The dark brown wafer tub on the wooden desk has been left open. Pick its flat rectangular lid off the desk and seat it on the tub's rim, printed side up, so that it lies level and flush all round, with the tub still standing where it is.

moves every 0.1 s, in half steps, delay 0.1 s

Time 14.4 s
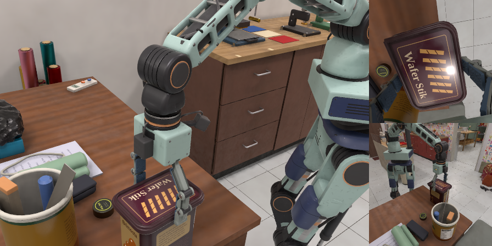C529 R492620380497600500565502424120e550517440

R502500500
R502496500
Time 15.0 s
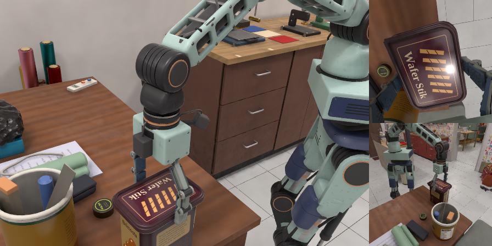C529 R492619380498600502566502424120e551517440

hold
R500502500
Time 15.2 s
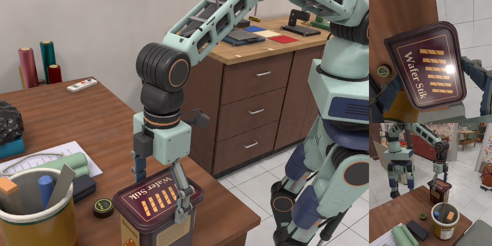C529 R492619380498600502565502424120e551517440

R500504500
R500506502
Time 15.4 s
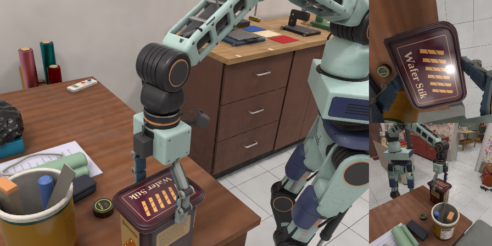C529 R492619380498600502565502424120e551517440

R500506502498500502500
hold
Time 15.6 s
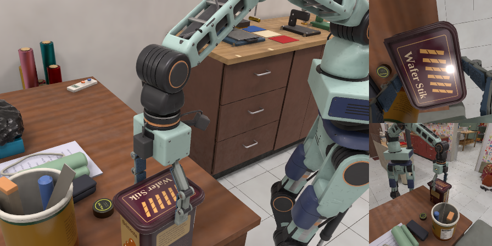C529 R492619381498600502565502424120e551517440

R500504500
hold
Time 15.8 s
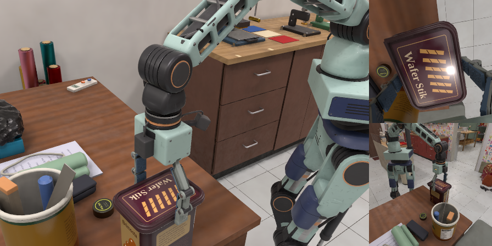C529 R492620381497600500565502424120e551516440

hold
R500504500500500500514
R500504500500500500507
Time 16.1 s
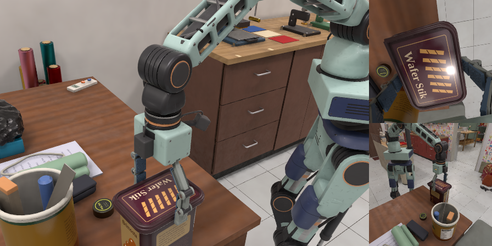C529 R492620381497600500565502424120e551516440

hold
hold
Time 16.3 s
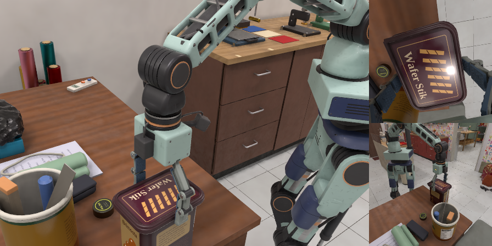C529 R492620381497600500565502424123e551516440

R500500500500500500511
hold
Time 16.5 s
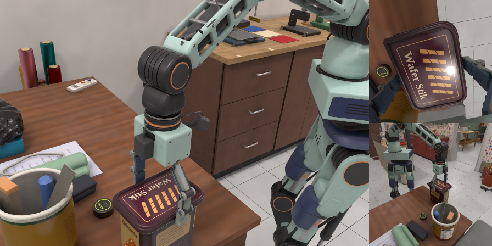C529 R492620381497600500565502424127e551516440

hold
hold
